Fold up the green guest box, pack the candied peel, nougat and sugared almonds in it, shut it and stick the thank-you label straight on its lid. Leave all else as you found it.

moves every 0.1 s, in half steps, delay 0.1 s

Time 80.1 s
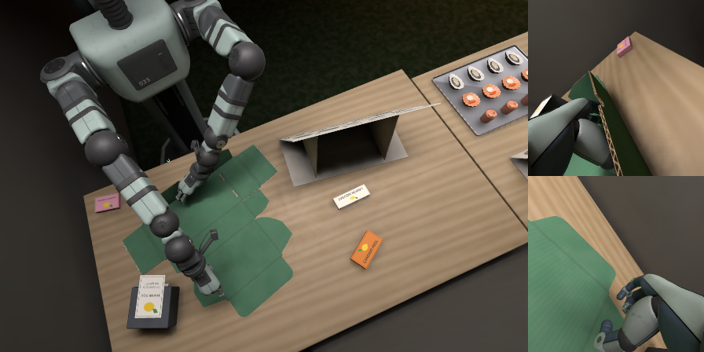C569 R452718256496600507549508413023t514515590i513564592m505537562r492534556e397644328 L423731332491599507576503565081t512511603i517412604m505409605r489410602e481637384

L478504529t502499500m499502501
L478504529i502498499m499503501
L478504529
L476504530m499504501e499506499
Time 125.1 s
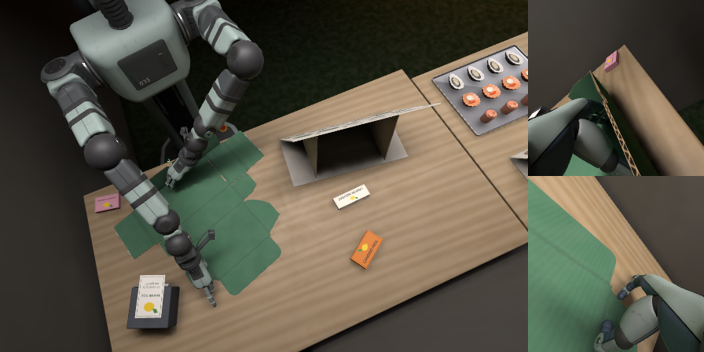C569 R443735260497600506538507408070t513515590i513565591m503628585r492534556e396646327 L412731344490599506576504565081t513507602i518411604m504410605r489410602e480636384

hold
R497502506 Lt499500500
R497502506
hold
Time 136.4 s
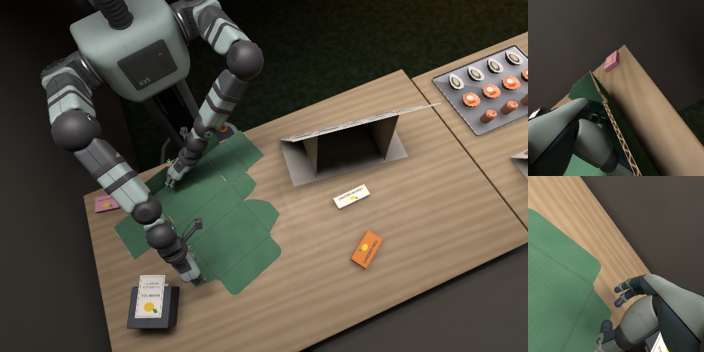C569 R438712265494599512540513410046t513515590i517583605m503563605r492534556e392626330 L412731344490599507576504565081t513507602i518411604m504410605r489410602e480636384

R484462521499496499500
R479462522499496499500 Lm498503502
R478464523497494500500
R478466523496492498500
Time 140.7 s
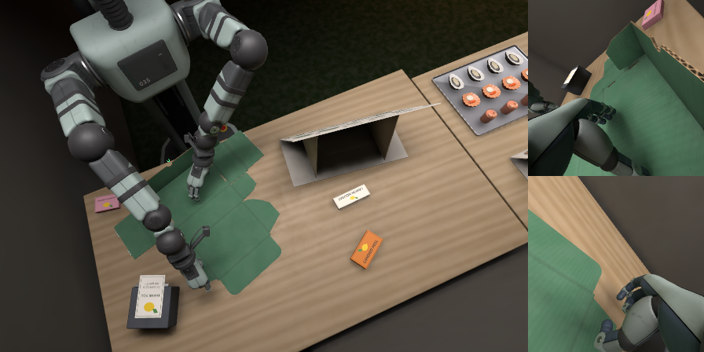C569 R443722259497600507540507409023t513515590i514563591m505536562r492534555e394636328 L431730334499600498546502589081t513511603i518411604m503411605r489410602e483631387

hold
hold
hold
hold
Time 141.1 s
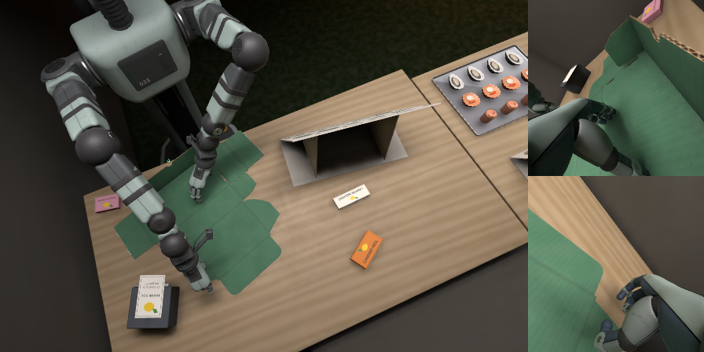C569 R444724258497600507539507408023t514515591i513564591m505536562r492534555e395639328 L432731334499600498546502589081t513511603i518411604m503411605r489410602e484633387

hold
R498498504
hold
hold
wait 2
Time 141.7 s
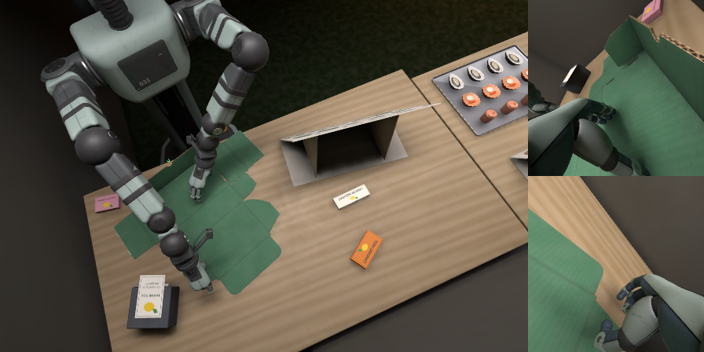C569 R444724259497600507539507408023t514515591i513564591m505536562r492534555e395639328 L432731334499600498546502589081t513511603i518411604m503411605r489410602e484633387

Rm500496503
Rm500500507
Rm499504510
Rm499505511
Rm499506511
Rm500508510
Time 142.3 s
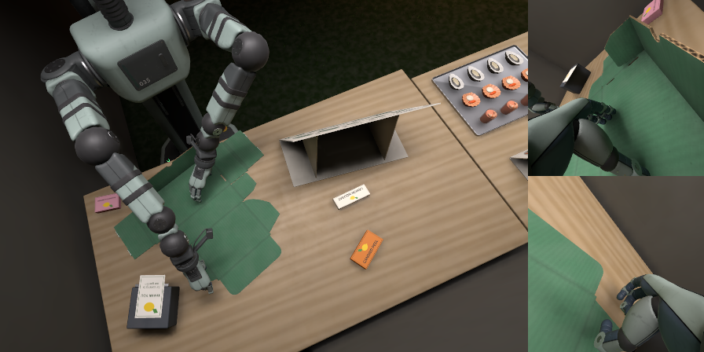C569 R444724259497600507539507408023t514515591i513564591m505537571r492534555e395639328 L432731334499600498546502589081t513511603i518411604m503411605r489410602e484633387

Rm500509510
Rm500510510
Rm500511509
Rm500512508
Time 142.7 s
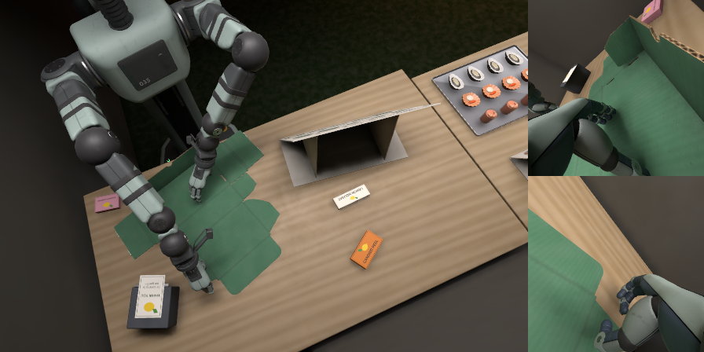C569 R444724258497600507539507408028t514515591i514566592m504545584r492534555e395639328 L432731334499600498546502589081t513511603i518411604m503411605r489410602e484633387

Rm500513507
Rm500514506
Rm500515505
Rm500516504
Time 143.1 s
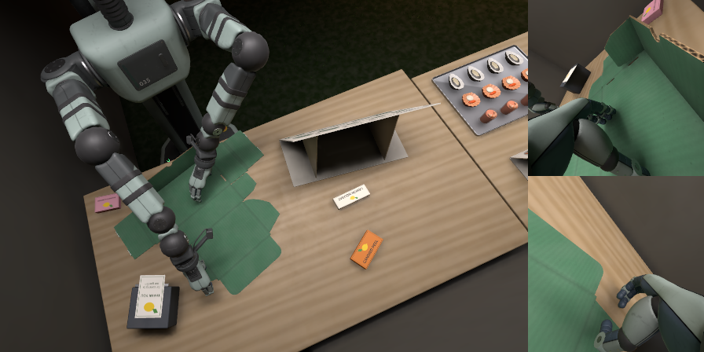C569 R444724259497600507539507408035t514515591i514565591m504559594r492534555e395639328 L432731334499600498546502589081t513511603i518411604m503411605r489410602e484633387

Rm501516503
Rm501517501
Rm501517500 L499500501
Rm500517498 L499506501
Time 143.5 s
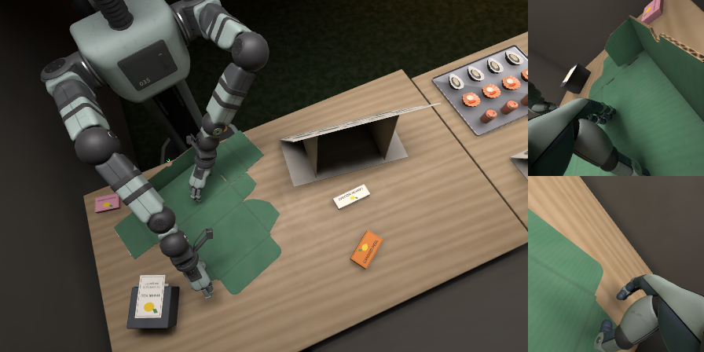C569 R444724258497600507539507408044t514515591i514564591m504579598r492534555e395639328 L432731334499600498546502589081t513511603i518411604m503411605r489410602e484633387

Rm500514498 L499512501
Rm500511498 L500516503
Rm500508499 L500516503501500499500
Rm500507500 Lt500498501
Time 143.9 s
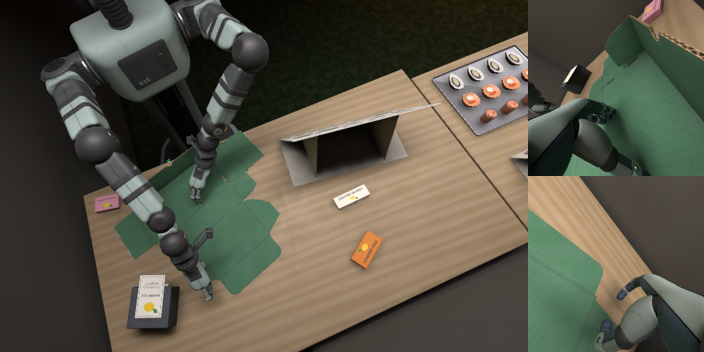C569 R444723259498600506539507408054t514515591i513564591m504598596r492534555e395639328 L432731333499600496546504589081t513512603i518411604m503411605r489410602e484633387

Rm500506500 L501514504m500498501
Rm500506500 Lt500497501
Rm500506499
Rm500506499 Lt500497501m500497501
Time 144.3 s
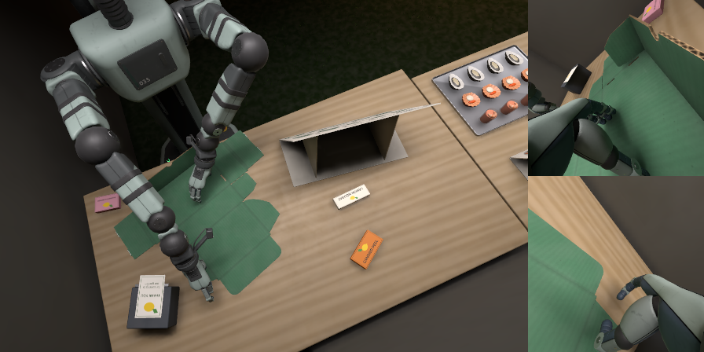C569 R444724259497600507539507408057t514515591i513564591m504605596r492534555e395639328 L432731333499600496545504589081t513512603i518411604m503412605r489410602e484633387

Rm500506499
Rm500505499 Lt500496501
Rm500505498
Rm500506498
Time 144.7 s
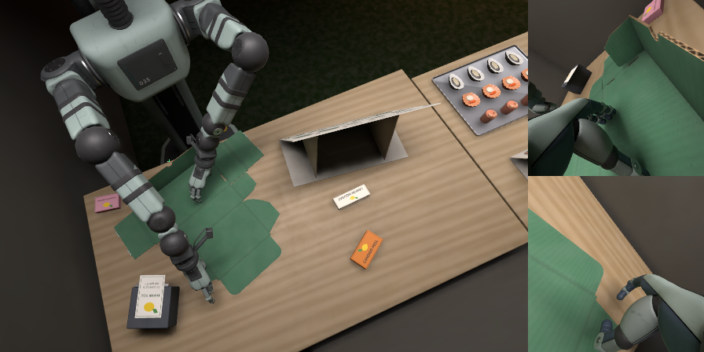C569 R444724259497600507539507408062t514515591i513564591m504614595r492534555e395639328 L432731334499600496545504589081t513511603i518411604m503411605r489410602e484633387

Rm500506497 Lt500496501m500497500
Rm500505497
Rm500505496
Rm500505497 Lt500495501
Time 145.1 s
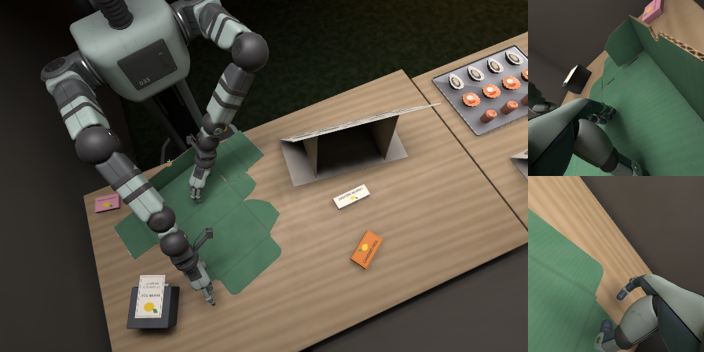C569 R444724259497600507539507408065t514515591i513564591m504621591r492534555e395639328 L432731334499600496545504589081t513511603i518411604m503411605r489410602e484633387

L500514503t500494501m500497500
Rm500504498
Rm500503497 Lt500493501m500497500
hold
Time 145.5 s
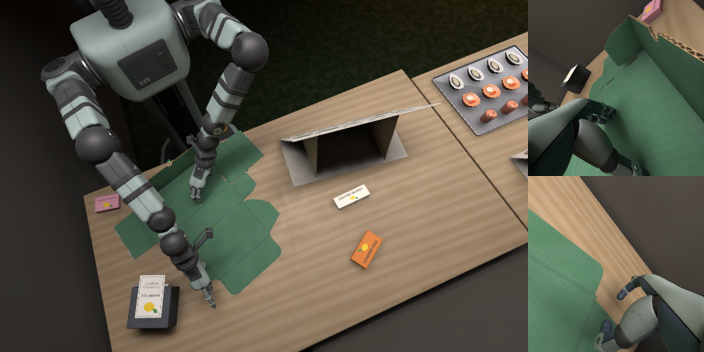C569 R444724259497600507539507408068t514515591i513564591m504627588r492534555e395639328 L432731334500600497545503589081t513511603i518411604m503410605r489410602e484633387

Lt500494501
Rm500503496 L497512500t500496500
hold
Lm500499500
L499512501t500496501m500499501
hold
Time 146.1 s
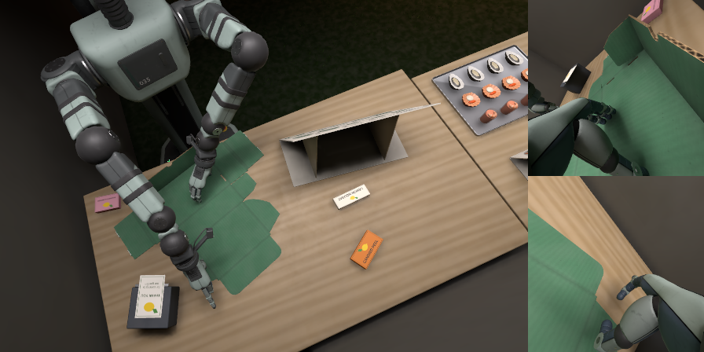C569 R444724259497600507539507408069t514515591i513564591m504628587r492534555e395639328 L432731334500600497546503589081t513510602i518411604m503410605r489410602e483633387

hold
hold
L499514501
hold
hold
Lm500498500
hold
hold
hold
Lm500498500
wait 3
R500506500
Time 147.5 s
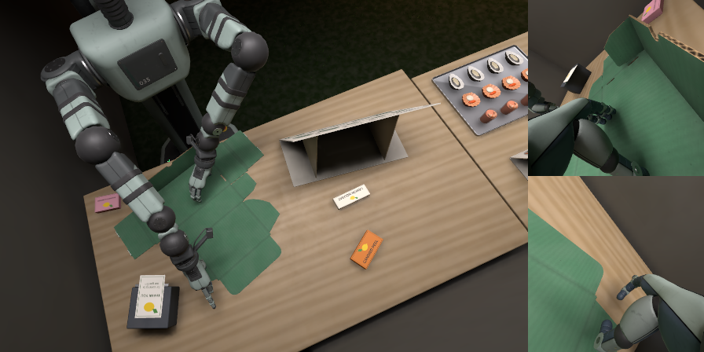C569 R444724259497600507539507408069t514515591i513564591m504628586r492534555e395639328 L432731334500600497545503589081t513510602i518411604m503410605r489410602e483633387

R500514500
R499522501501500501500
R497526500504500502500 Lt501496501
R497528500
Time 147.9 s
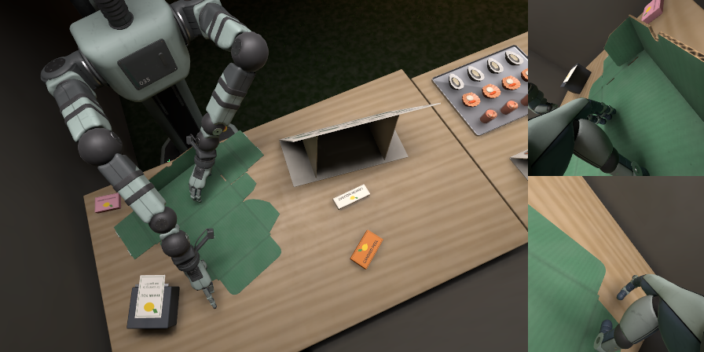C569 R444726259497600507539508408069t514515591i513564591m504629586r492534555e396642327 L432731334500600497545503589081t513510602i518411604m503410605r489410602e483633387

R499528499503500500500
R500524500 Lm500498500
R499518501501500501500
R499510501
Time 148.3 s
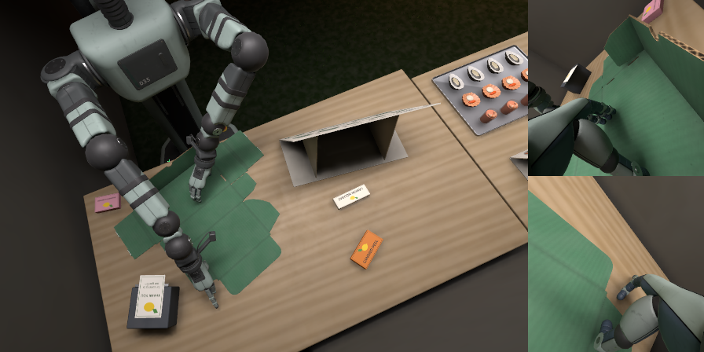C569 R444731259496600509539510408069t514515591i513564591m504629586r492534555e396648327 L432731334500600497546503589081t513511602i518411604m503410605r489410602e483633387

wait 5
R497500500
hold
hold
R499500499
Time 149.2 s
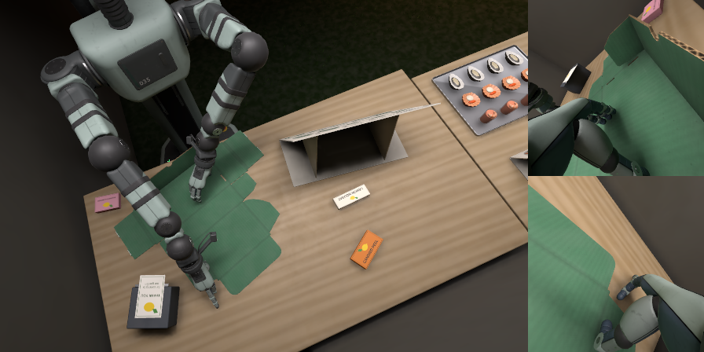C569 R444733259496599510539510408069t514515591i513564591m504629586r492534555e396649327 L432731334500600497546503589081t513510603i518411604m504410605r489410602e483633387

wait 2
R499500501
hold
Lt500496500
R499500501m500501499
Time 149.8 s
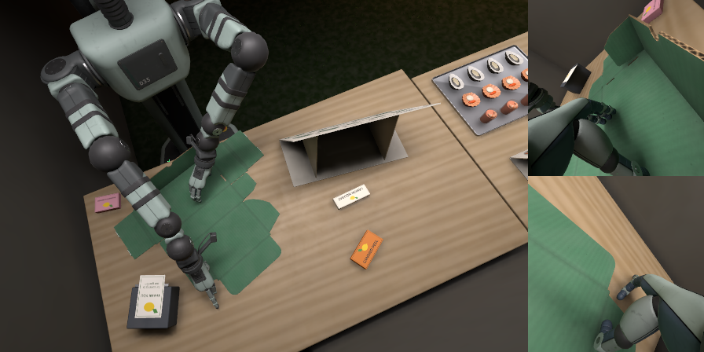C569 R444733258496599510539510408070t514515591i513564591m504629585r492534555e396650327 L432731334500600497546503589081t513510602i518411604m503410605r489410602e483633387

R499502501 Lt500496501m499498501
hold
R497502500
R497502500m500499500
R499504501 Lt500495501
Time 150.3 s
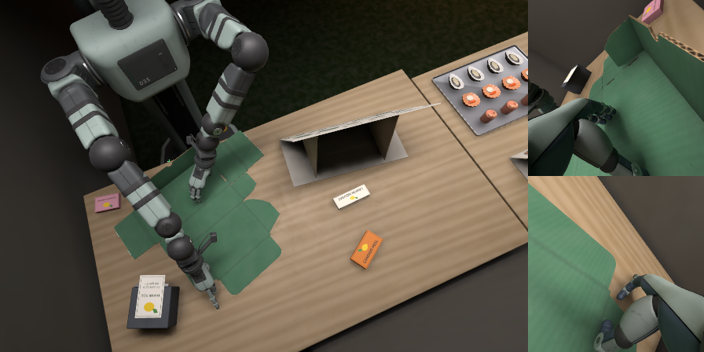C569 R444734258496599510539510408070t514515591i513564591m504630585r492534555e396650327 L432731334499600496546504589081t513511602i518411604m503411606r489410602e483633387

R499502501m500499501
R499502501 Lm500498500
Lm500498500
hold
Lt501496501
Rm500499500
hold
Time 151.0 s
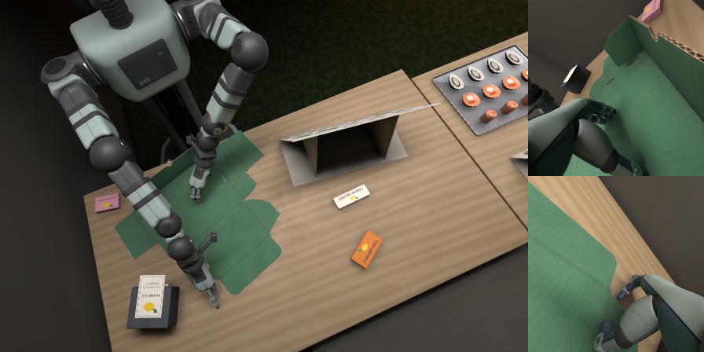C569 R444734259496599509539510408069t514515591i513564591m504629585r492534555e396651327 L432731334500600497546503589081t513510602i518411604m503410605r489410602e483633387

hold
Rm499499501
Rm499500501 Lm500498500
R496502504m500500501
R495502507
